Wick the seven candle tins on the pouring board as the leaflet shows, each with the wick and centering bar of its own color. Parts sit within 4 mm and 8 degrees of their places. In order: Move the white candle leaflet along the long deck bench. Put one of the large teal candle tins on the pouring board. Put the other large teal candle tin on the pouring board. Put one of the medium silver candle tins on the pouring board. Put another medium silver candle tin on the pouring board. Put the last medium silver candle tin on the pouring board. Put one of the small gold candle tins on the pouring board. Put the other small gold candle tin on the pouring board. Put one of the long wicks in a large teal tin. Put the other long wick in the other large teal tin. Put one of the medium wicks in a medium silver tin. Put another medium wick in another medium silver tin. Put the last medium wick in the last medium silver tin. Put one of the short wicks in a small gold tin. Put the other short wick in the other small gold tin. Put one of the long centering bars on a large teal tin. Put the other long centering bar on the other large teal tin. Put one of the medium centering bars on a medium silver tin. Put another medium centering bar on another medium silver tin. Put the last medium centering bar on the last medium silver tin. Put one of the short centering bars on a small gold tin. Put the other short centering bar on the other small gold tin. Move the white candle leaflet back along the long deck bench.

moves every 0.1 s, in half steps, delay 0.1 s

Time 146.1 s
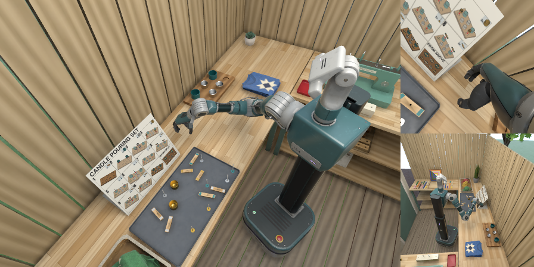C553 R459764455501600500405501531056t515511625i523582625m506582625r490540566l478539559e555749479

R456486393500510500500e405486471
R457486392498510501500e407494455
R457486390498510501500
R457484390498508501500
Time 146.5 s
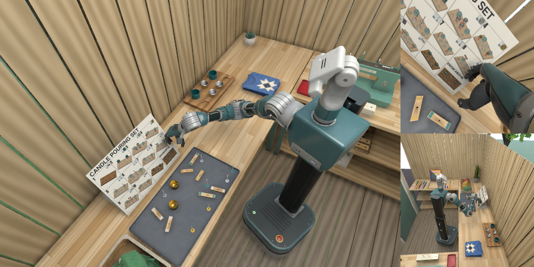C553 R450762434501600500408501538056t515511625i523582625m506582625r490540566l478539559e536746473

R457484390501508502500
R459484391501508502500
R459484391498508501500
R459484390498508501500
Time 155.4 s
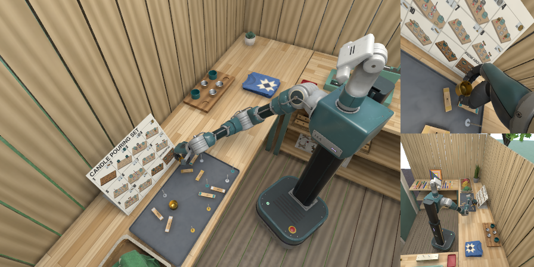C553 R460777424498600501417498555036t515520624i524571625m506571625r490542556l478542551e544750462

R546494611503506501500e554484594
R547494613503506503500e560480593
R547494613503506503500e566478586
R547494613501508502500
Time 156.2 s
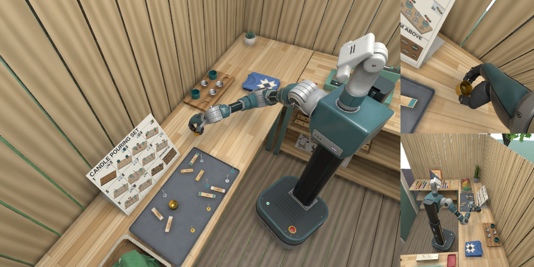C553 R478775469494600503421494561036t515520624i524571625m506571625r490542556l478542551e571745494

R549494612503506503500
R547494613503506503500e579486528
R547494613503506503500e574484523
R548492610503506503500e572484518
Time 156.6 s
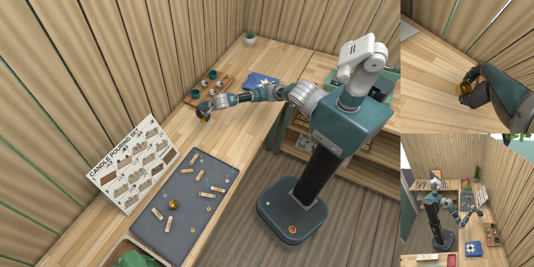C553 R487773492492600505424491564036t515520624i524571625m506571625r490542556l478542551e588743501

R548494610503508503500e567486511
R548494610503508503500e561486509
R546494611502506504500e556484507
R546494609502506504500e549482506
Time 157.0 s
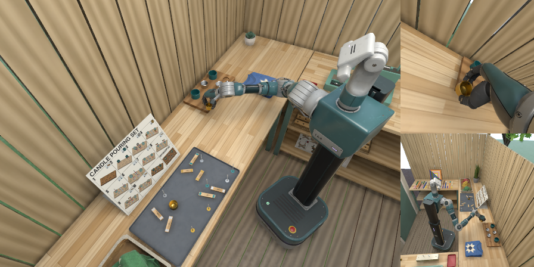C553 R496772514491599507427489567036t515520624i524571625m506571625r490542556l478542551e602739504

R547494608503506503500e543482507
R547494608503506503500e535486504
R546492609503506503500e523504492
R545492607502506504500e516504492
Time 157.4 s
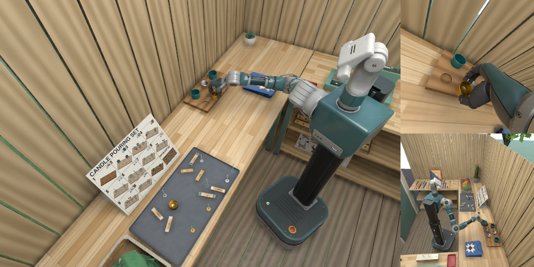C553 R505771537489599508430486570036t515520624i524571625m506571625r490542556l478542551e612736505

R547494606502504504500e511498499
R547494608503504503500e500500500
R546496609e493496503
R545498607
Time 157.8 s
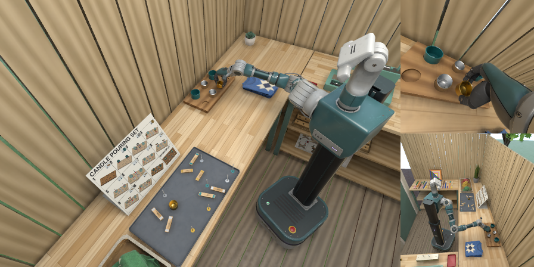C553 R515770560487599510432484572036t515520624i524571625m506571625r490542556l478542551e615736504

R544502605503502501500e479486516
R539516594e468500508
R533534577e466502507
R520538548t502509499r499501499e471500504
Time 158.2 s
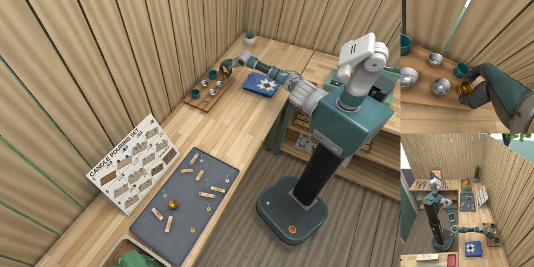C553 R523771581487599510433484573036t515520624i524571625m506571625r490542556l478542551e611734506

R510534522
R501520502
hold
hold
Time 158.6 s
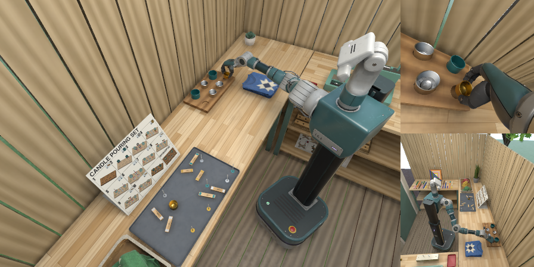C553 R526778589487599510433483573036t517520625i524571625m506571625r490543556l478542551e608735507

hold
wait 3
R497498495
hold
Rt500509498i499495499
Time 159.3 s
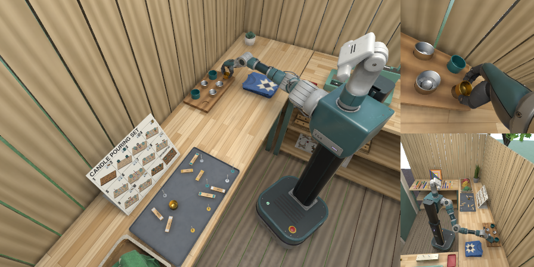C553 R526778588487599511433483573036t517520625i524571625m506571625r490543556l478542551e608735506

hold
hold
R500508496503500501500
R499518494503498503500
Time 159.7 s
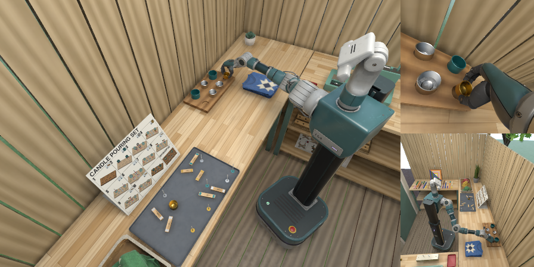C553 R526778588487599511433483573036t516520624i524571625m506571625r490543556l478542551e608735506

R499520494
R500516496
R502510495499500498500
R502506495497500497500
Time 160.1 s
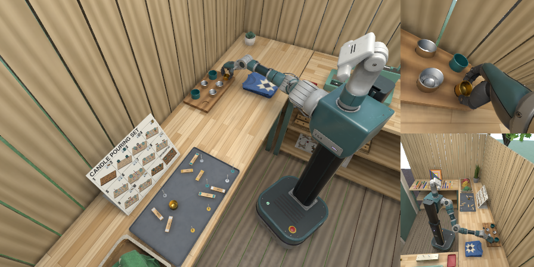C553 R526782588485598512433481572036t516520624i524571625m506571625r490543556l478542551e608737505

R501502497491500491500
R498504501484502485500t499508499
R495506504481502482500
R494508505480500481500
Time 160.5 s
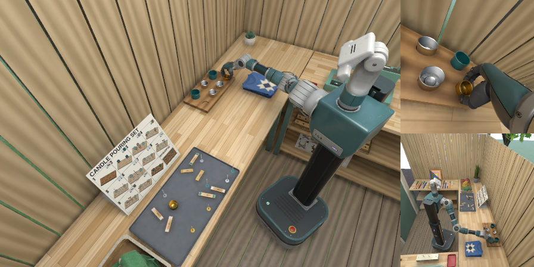C553 R526783588491599506432489573036t516521624i524572625m506572625r490543556l478542551e605734507

R495504503
R497500497495500494500
hold
R500500496500500500500
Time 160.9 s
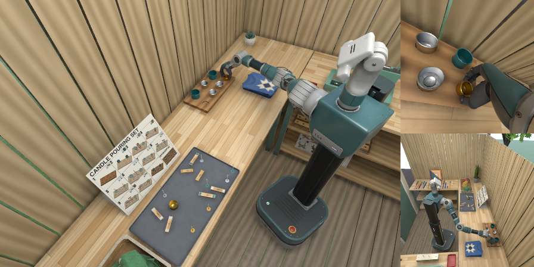C553 R525784589500600497432502573036t515520624i524571625m506572625r490543556l478542551e598729511

hold
hold
R502488495510500508500t502508499
R504476494519500518500
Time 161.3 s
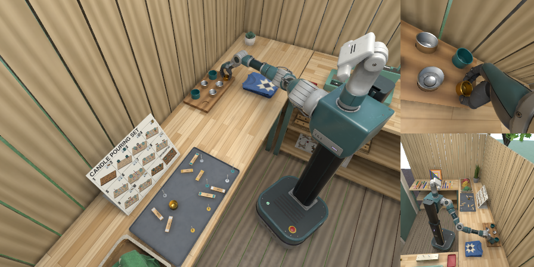C553 R525784589500600497432502573036t514520624i524571625m506572625r490543556l478542551e598729511

R506464493519500518500
R503462492515500513500
R499476494508500507500
R498492496503500503500
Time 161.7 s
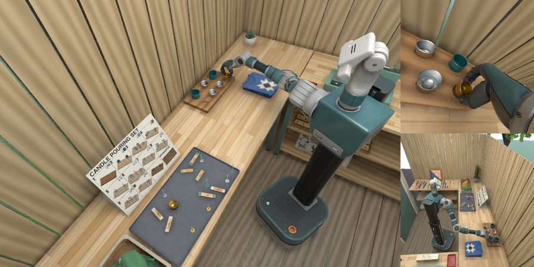C553 R526778588489599508433487573036t516520624i524571625m506571625r490543556l478542551e607733507

hold
hold
hold
R501508493508502498500
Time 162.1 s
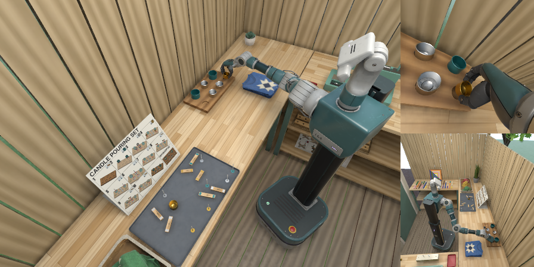C553 R525778588488599510433485573036t516520624i524571625m506571625r490543556l478542551e607734507

R500518491514502498500
R500522491
R499516494504500500500
R502512495499500498500
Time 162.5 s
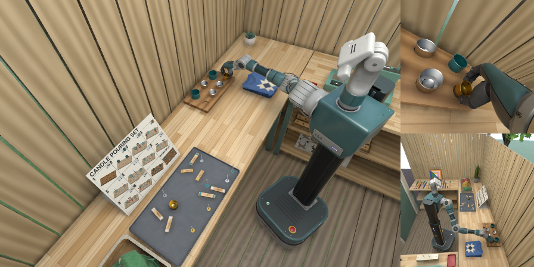C553 R525780588489598516434481572036t516520624i524571625m506571625r490543556l478542551e608736505

R502506495497500497500
R499502498492500493500
R496504502485500487500
R494506505480500481500
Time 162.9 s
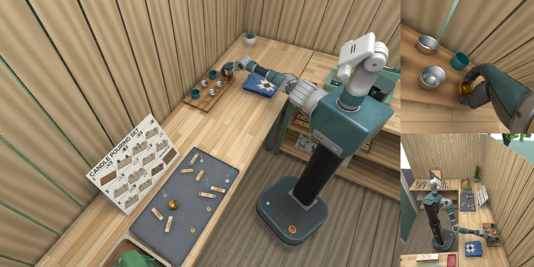C553 R526782587491599514433484573036t516520624i524571625m506571625r490543556l478542551e607736506

R494508505480500481500
R496506502488500488500
hold
hold
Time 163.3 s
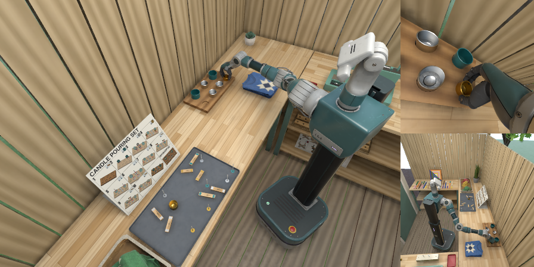C553 R525784588502600501432501573036t515520624i524571625m506572625r490543556l478542551e599730510

hold
hold
Rt500504499i499498499m500498499
Rt500501500i500500501m500499500
Rt500499500i500501500m500501500
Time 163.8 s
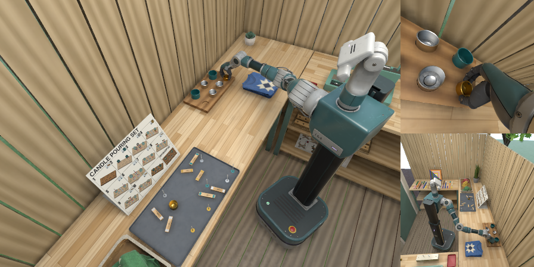C553 R525784588503600501432501573037t515520624i524571625m506572625r490543556l478542551e599730510

Rt500498500i500501500m500502500
Rt500498500i500502500m500502500
Rt500497500i500503500m500503500
Rt500494500i500507500m500507500r500499504l501498502
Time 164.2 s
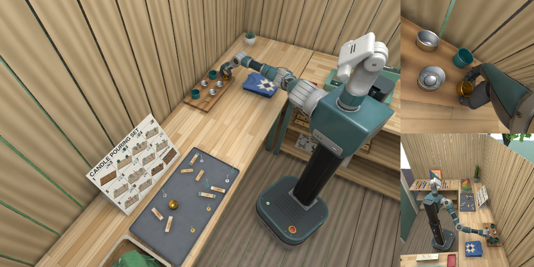C553 R525784588503600501432501573041t515518624i524573625m506574625r490543556l478542551e599730510

Rt500495500r500499503l500499503
Rt500497500r500498507l501498505
Ri500502500r500499504l500500504
Rl500500502
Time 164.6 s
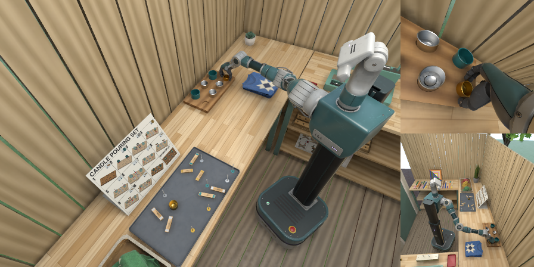C553 R525784588503600501432501573052t515513624i524580625m506581625r490541560l478540554e599730510

Rr500500502l500500502
hold
Rr500500502
Rr500500502l501500501
hold
R502494499l501500501
R504492500t500503500i500497500m500497500r500500501l500499501
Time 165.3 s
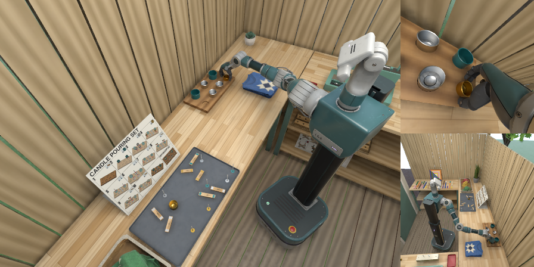C553 R525784588503600501432501573053t515512624i524581625m506581625r490540565l479540559e599730510

Rt500505500i500495500m500495500
R502496499t500505500i500495500m500495500
Rt500505500i500495500m500495500
Rt500504500i500495500m500495500
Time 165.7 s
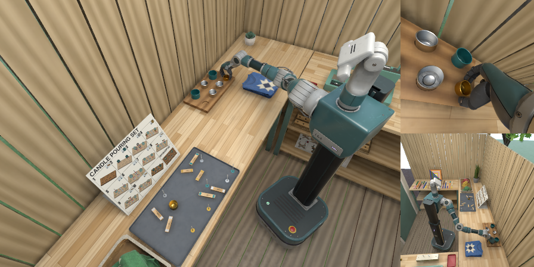C553 R526783589503600501432501573045t515516624i524576625m506577625r490540566l478539560e599730510

Rt500504500i500495500m500495500
Rt500501500i500498500m500495500
Rm500499500
Rt500506499i499497499m500498499r500500499l501500499
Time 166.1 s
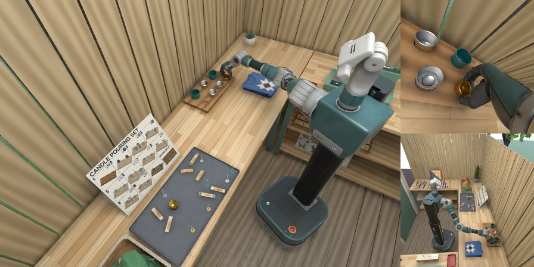C553 R526783589503600501432501573038t515519625i524572626m506572626r490540566l478539560e599729511

Rt501510498i499495499m500497498r500500497l501500497
hold
R501498497m500496499r500500497l501501497
R504498498i500495499r500500497l501501497
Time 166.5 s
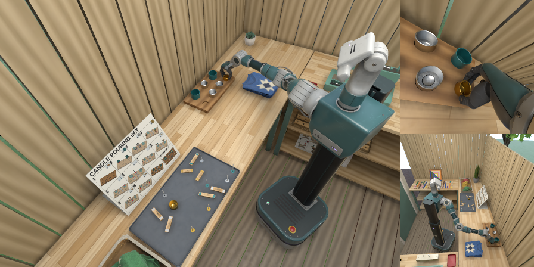C553 R526783589503600501432501573037t515520624i524572625m506571625r490540564l479539557e599729511

Rt500508499
R501498497501500497500r500500497l500500498
R497500495506500493500
R497502493510500489500r500501497l500500498
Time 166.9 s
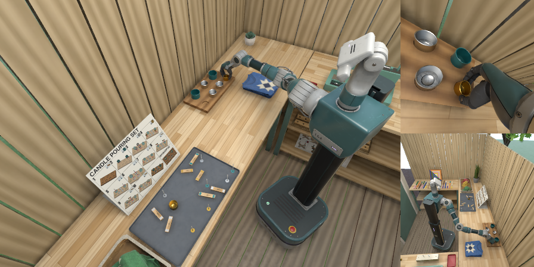C553 R526783589503600501432501573037t515520624i524572625m506571625r490540560l479540554e599729511

R496502491513500485500
R494502492514500483500
R497502493510498489500r500501498l500501499
hold
